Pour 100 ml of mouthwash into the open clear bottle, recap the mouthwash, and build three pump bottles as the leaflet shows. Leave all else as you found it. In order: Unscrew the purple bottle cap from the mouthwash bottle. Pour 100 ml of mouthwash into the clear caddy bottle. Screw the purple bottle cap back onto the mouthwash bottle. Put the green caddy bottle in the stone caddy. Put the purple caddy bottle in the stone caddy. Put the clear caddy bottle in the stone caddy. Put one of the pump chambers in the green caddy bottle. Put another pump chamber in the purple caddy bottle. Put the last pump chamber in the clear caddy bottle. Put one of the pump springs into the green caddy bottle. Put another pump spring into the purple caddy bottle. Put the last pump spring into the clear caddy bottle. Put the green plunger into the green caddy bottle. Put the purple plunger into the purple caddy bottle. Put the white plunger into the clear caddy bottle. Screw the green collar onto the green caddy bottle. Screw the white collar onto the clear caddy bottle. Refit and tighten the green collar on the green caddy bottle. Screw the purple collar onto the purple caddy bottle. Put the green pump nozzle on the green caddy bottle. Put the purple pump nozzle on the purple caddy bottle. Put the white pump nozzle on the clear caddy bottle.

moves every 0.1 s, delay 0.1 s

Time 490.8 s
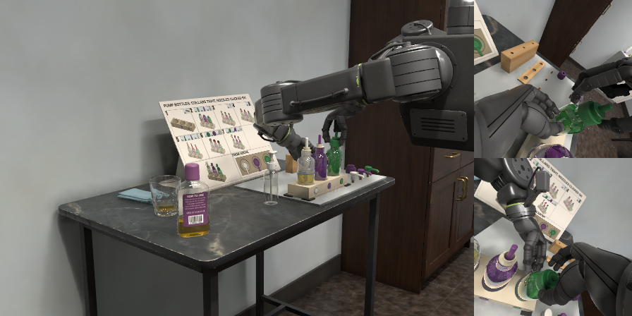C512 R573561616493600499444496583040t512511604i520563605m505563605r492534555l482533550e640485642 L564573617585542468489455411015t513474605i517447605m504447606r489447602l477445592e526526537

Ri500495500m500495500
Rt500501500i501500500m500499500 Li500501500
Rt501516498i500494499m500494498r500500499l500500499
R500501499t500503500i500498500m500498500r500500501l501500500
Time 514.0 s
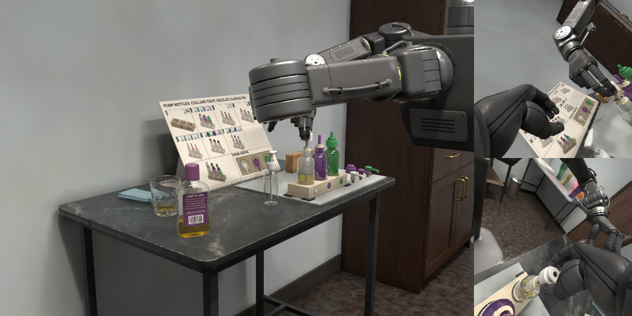C512 R548553589501600501464501407028t513520605i520560605m506561605r492535549l482534544e620488636 L521542571492577564509564424015t513474605i517447605m504447606r489447602l477445592e518513451

R502515500t500504499l500500501
R501509500i500499500r500500501
R501505500t500503499r500500502l500499502
Rt500505499
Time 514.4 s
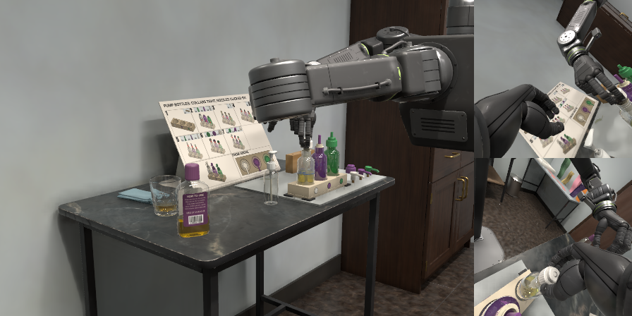C512 R548557589501600501464501407029t513519605i520560606m506561605r492535550l482534545e619491636 L521542571492577564509564424015t513474605i517447605m504447606r489447602l477445592e518513451

Rt500506499i499498500
Rt501510498i499496499m500495499r500500499
Rt501511498r500500498l500501498
R501500500t501510498
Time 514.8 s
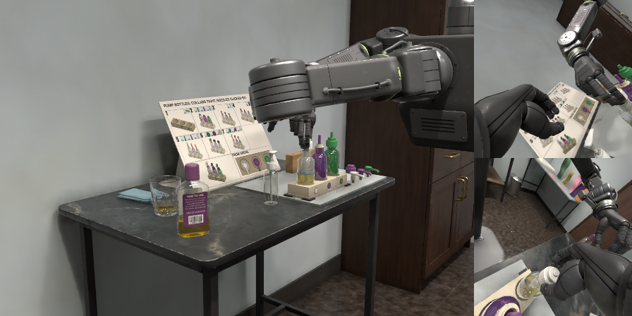C512 R548558589501600501464501407027t513520604i519560605m506561605r492535550l482534546e619491636 L521542571492577564509564424015t513474605i517447605m504447606r489447602l477445592e518513451

R500504502t500508498r500501498
R498508503i500497500
R498508501t500506499
R499505498t500508499
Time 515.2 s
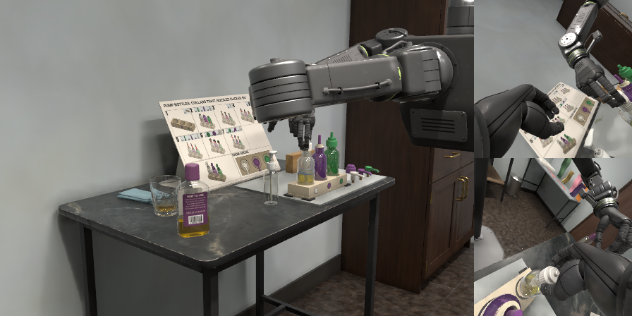C512 R547559590501600501464501407028t513520604i520560606m506561605r492536548l482534544e619492636 L521542571492577564509564424015t513474605i517447605m504447606r489447602l477445592e518513451

R501503496t500507499
R503502496m500497499e498496498
R505502497t500506499i500499500r500499501e500496499
R506502499t500505499m500498500r500499502l500500501e503498501
